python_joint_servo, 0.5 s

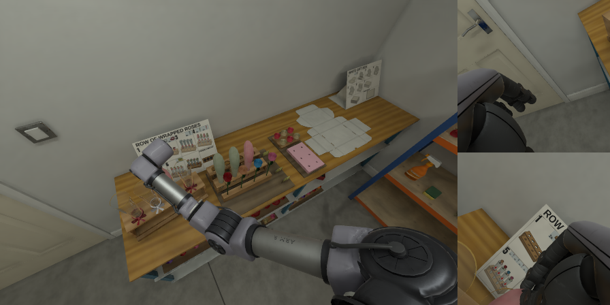R joints 45 -14 61 -18 -71 13, 706 -158 309, -2 0 -100, 99 -10 -2, 0, tips 15 39 124, 21 51 125, 5 51 125, -12 43 55, -28 40 51. L joints 0 22 116 18 -78 10, 476 359 253, 0 0 -100, -100 0 0, 96, tips 15 12 123, 26 -105 124, 5 -106 125, -16 -106 122, -40 -102 103. Torso joints 597. Base. Head -48 52. Camera 210 -56 944, 41 -46 -79, -74 -67 0
right.servo_j([0.778, -0.236, 1.057, -0.312, -1.231, 0.225])
right.gripper.move(0.000)
right.move_thumb(0.015, 0.039, 0.124)
right.move_index(0.021, 0.051, 0.125)
right.move_middle(0.005, 0.051, 0.125)
right.move_ring(-0.012, 0.043, 0.055)
right.move_little(-0.028, 0.040, 0.051)
left.servo_j([0.006, 0.385, 2.020, 0.314, -1.354, 0.168])
left.gripper.move(0.096)
left.move_thumb(0.015, 0.012, 0.123)
left.move_index(0.026, -0.105, 0.124)
left.move_middle(0.005, -0.106, 0.125)
left.move_ring(-0.016, -0.106, 0.122)
left.move_little(-0.040, -0.102, 0.103)
torso.move(0.597)
base.move(0.000, 0.000, 0.000)
head.move(-0.839, 0.908)

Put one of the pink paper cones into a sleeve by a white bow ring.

right.servo_j([0.769, -0.234, 1.034, -0.315, -1.199, 0.233])
right.move_thumb(0.016, 0.048, 0.122)
right.move_index(0.021, 0.046, 0.123)
right.move_middle(0.005, 0.047, 0.123)
right.move_ring(-0.012, 0.043, 0.056)
left.servo_j([0.004, 0.386, 2.021, 0.314, -1.354, 0.169])
